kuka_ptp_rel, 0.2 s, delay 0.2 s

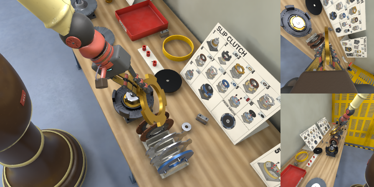R joints 11 5 41 100 -3 0 -86, 655 -123 333, 55 -11 -83, 81 -17 56, 12. Torso joints 408. Base. Camera 609 -535 962, 5 53 -84, 99 -10 0

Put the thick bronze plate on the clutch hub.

PTP_REL {A1 -0.23, A2 -1.69, A3 2.13, A4 2.71, A5 -0.37, A6 -7.42, A7 0.14}
GRIP(0.0)
SET_torso({t1 -6.5})
